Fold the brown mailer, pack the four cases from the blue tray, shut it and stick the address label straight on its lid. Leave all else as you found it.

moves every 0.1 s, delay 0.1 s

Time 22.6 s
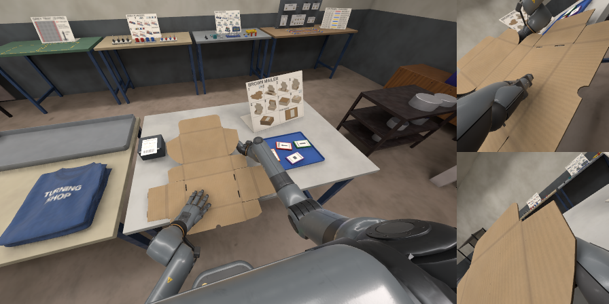C549 R487646387403522489489500599012t517533624i525561625m506561625r486562621e557616285 L467669302505598519476519405029t558397574i533359598m506344597r478355596e430617186 E486549

R502494499t500499500 L498522497i500498498m500503504
R500497500 Li500499498
Lm500504506r500503503
Lm500505507r500504504
R500499499 Li500502502m500506508r501504505
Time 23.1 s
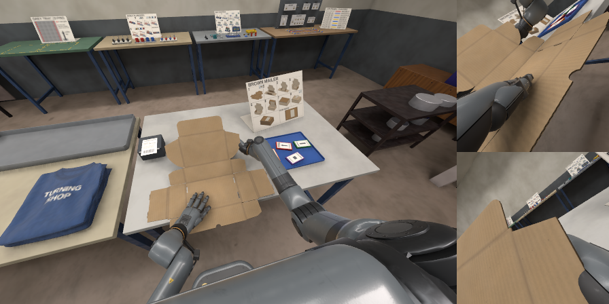C549 R488644386403523489489500599013t516532623i525561625m506561625r486562621e559617283 L467673302505598520475521406032t558397574i534355594m506343596r478353594e431617186 E486549

R503492492499499503500 Li500502502m500506508
R507484485498499507500 Li500502501m500507508
R508481481498498509500 Li500502500r501505505
R508480479499498508500 Li500501499r501505506
R508477473500497503500 Li500500498m500508509
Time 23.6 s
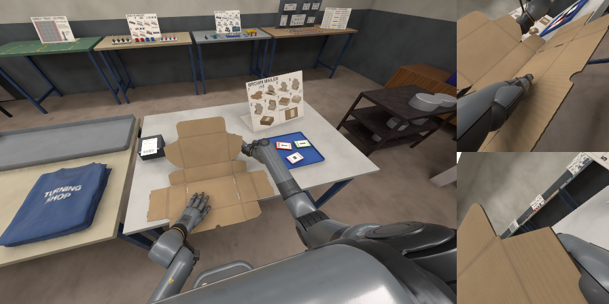C549 R491637379402511487487500599012t516532623i525561625m506561625r486562621e562619277 L467673302505598521475521406031t558397574i534356595m506344598r478355595e431617186 E486549

R507476466500495496500 Li500501500m500510510
R508478460501495491500t501499500 Lm500510511r501506506
R509482457502495487500t501499501 Li500501502r501505506
R510489454503494486500 Lm500509510r501505506
R510496452503493486500t501499501 Li500498499m500510511
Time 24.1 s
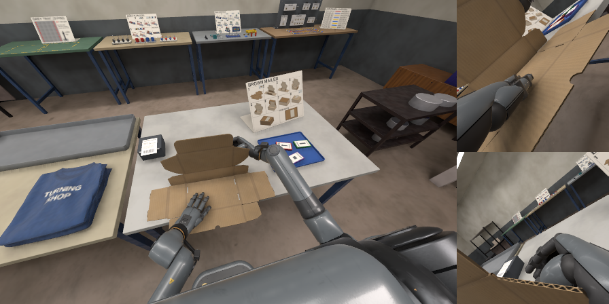C549 R496626358405525480479500598013t517532624i525561625m506561625r486562621e575620262 L467673302505598521474521406030t558397574i533356594m506345598r478355596e431617186 E486549

R510504451504492486500 Li500500501m500511511r501505505
R510510454504492487500 Li500502503m500511512r501506506
R509516459504492488500 Li500502503m500511512r501505505
R507520464504492488500t500499499 Lm500511512r501505505
R506522472504493489500t499498499 Lm500512512
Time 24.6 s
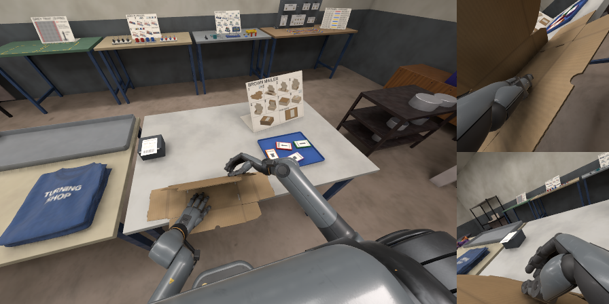C549 R502631333418550470466500594012t518533624i525561625m506561625r486562621e589616246 L467673302505598521474522406030t558397574i533356595m506345599r478356597e431617186 E486549

R505521477504494490500 Lm500513513
R503515486502496493500 Lr501505505
R501508494501497497500t498497501 Li500501501r501505506
R500504498t499499501 L499509497m500513513
R499501502499500500500r500498499 Li500501501
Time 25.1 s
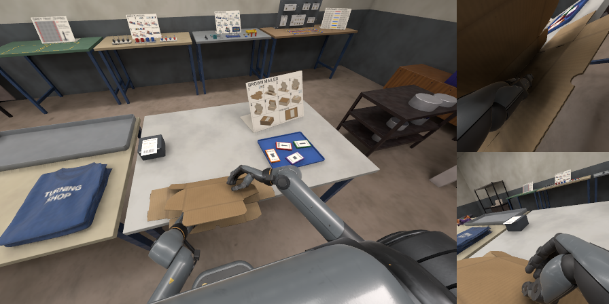C549 R504639324428561467458499591014t517531623i525561625m506561625r486563621e593613240 L467673302505598521474522406029t558397574i533357596m506346600r478356597e431617186 E486549

R497489516496504506500t500501500 Li500502501m500514513r501504505
R494477530494507512500
R493477532495507512500 Li500501501m500514513r500504504
R493484528496506509500 Li500502502m500514514
R494488525497505508500 Lr500502502
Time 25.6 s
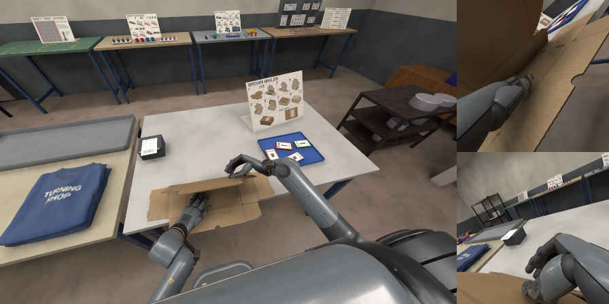C549 R501630335417548470466500594012t517532623i525561625m506561624r486562621e590615246 L467673302505598522474522406028t558397574i533358596m506347601r478357598e431617186 E486549

R494489525498505508500 Li500502503r500503503
R494493526498505508500
R494496527498504508500
R494498527498504507500e484506515 Li500500501
R494499528498505507500t499499500 Lr500503502
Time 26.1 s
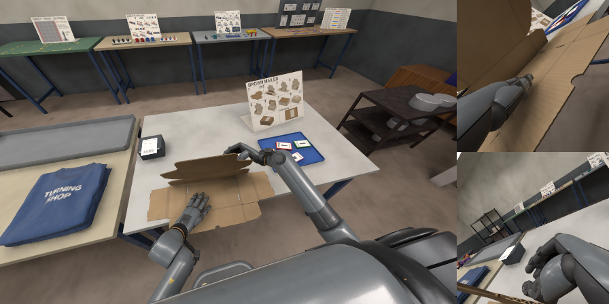C549 R498626349409533475474500596012t517532623i525561625m506561624r486562621e583618254 L467673302505597522474522406028t558397574i533358597m506347601r478357598e431617186 E486549

R492503533498505509500 Li500500499
R491508538497505511500 Li500503503m500515514r500502502
R492512537497504511500 Li499504504r501504504
R493514532498504510500 Li500500499
R494514525499504507500t501500500 Li500499498
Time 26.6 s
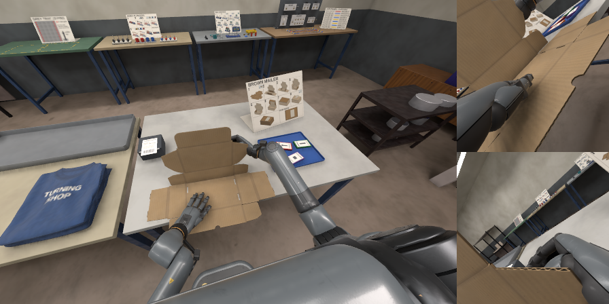C549 R494629368403514481481500598013t516531623i525561625m506561624r486562621e572620266 L467672302505597522474523406027t558397574i533359599m506348602r478358599e431617186 E486549

R495514520500504504500 Li500498497
R495514517500503501500 Lr500502503
R495514516500503499500 Li500499497
R496513515500503496500 Li500499497
R496513513501503494500 Li500499496m500513513r500500501
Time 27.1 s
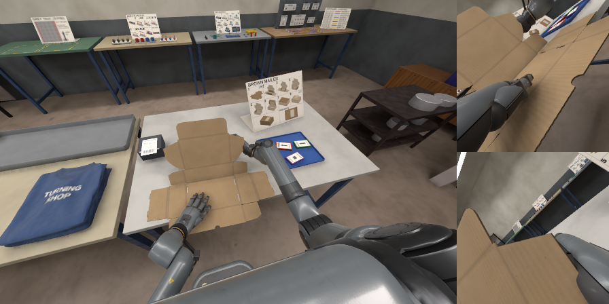C549 R491636378401510486486500599013t517532624i525561625m506561624r486562621e564620275 L467672302505597522474523406027t558397574i533358598m506348602r478358599e431617186 E486549

R495513511501503493500 Lr500499500
R499513510501503492500 Li500502499
R518509512501502487500 Li500500499m500514513
R539504515502501483500 L499506497i500499501m500513513
R550501517502500482500 L495492497m500514513r500501500
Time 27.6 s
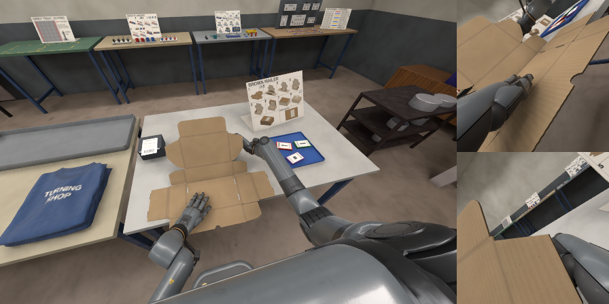C549 R497642385405528490489501599013t517532624i525561625m506561624r486562621e565617279 L467673302505597522474522406028t558397574i533358595m506346601r478356598e431617186 E486549

R552500515502500481500 L491478498494501501500m500515514r500501501
R551499505502499481500 L490476507495509502500r500499498
R548499493502498483500 L491481516496518503500m500499499
R543501480502498484500 L493485521496522503500m500492493
R537502469502497484500 L494486523496523503500m500491492
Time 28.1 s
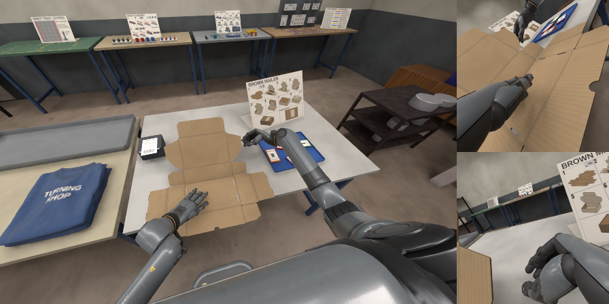C549 R525643386419558490487501599013t517532624i525561625m506561625r486562621e581611281 L463663306504599515457515411023t558397574i533357596m506358612r478359601e416615193 E486549

R528502459502497484500 L494486522497523503500m500491491
R520502453502497484500 L493486522497522502500
R510503449502497484500 L493486521497522502500
R502504448502497484500 L493486522498522502500e478477546
R495505447502497484500 L493487523498522502500e486479544
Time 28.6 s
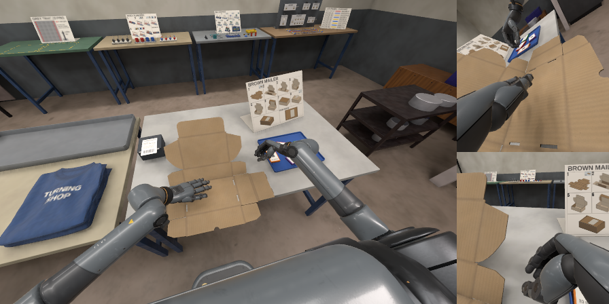C549 R537645362442581489483501599013t517532624i525561625m506561625r486561621e597609260 L459656317502600508423507437028t558397574i533357596m506347602r479359601e393605221 E486549

R490506447502497484500 L494486522497523503500e491480544
R484505449502497484500 L494486522497522503500
R479505450500496484500 L494487521498521502500
R476505454492492487500 L497492513499513501500
R472506456484488488500
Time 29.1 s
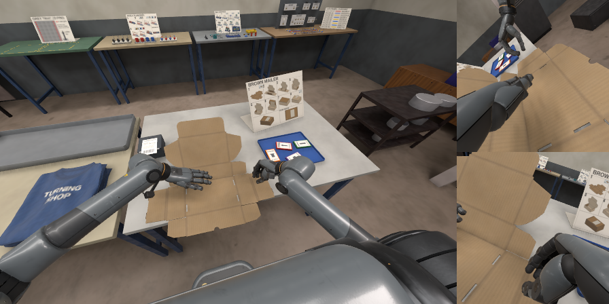C549 R531647334470595488478506597013t517532624i525561625m506561624r486561621e600608241 L456649329499600504404500472028t558397574i533357596m506347602r479359601e389595244 E486549

R468507459482491480500 L500500500
R467506463486496472500
R479502478493499480500
R491500492497499492500
hold
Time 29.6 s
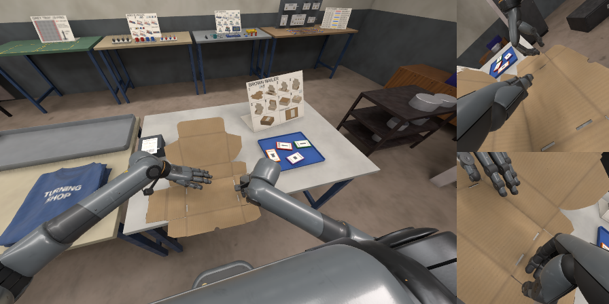C549 R519650316504594465476535590013t517532624i525561625m506561624r486561621e595611256 L456649329499600503404500473028t558397574i533357596m506347602r479359601e390594246 E486549

R501500500
hold
hold
hold
R499500500
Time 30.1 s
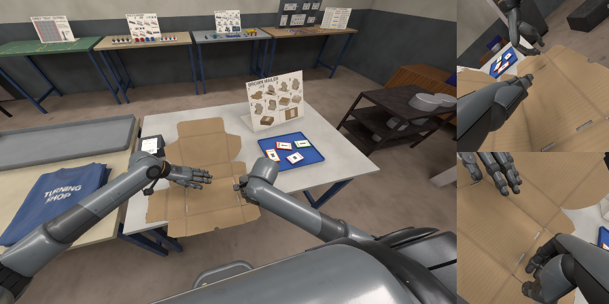C549 R518650316504593464475536590013t517532624i525561625m506561624r486561621e594611258 L456649329499600503404500473028t558397574i533357596m506347602r479359601e389594246 E486549

hold
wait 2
Lt501500500
Lt511508504i499505506m500502502
Lt523532520i499512513m500512511r500501500
Lt513562538i497527522m500528519r502514511
